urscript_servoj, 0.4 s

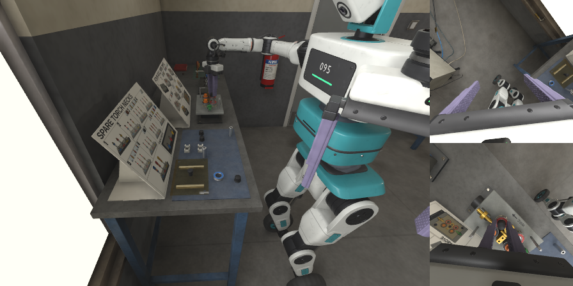R joints 62 83 -60 87 -94 93 150, 404 -553 115, 0 0 -100, -54 84 0, 28. L joints 156 78 -121 117 -63 115 -89, 306 378 323, 0 0 -100, 76 -65 0, 128. Torso joints 379. Base. Camera 532 523 542, -11 -80 -59, -99 13 1
servoj([1.0833, 1.4462, -1.0398, 1.5107, -1.6333, 1.6155, 2.6243]) # right
rq_move(199) # right
servoj([2.7191, 1.3660, -2.1037, 2.0408, -1.0942, 2.0000, -1.5619]) # left
rq_move(0) # left
set_torso([0.379])
set_base([0.000, 0.000, 0.0000])

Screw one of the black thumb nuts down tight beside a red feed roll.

servoj([1.0698, 1.4444, -1.0239, 1.5104, -1.6361, 1.6169, 1.9305]) # right
set_base([0.000, 0.000, 0.0004])
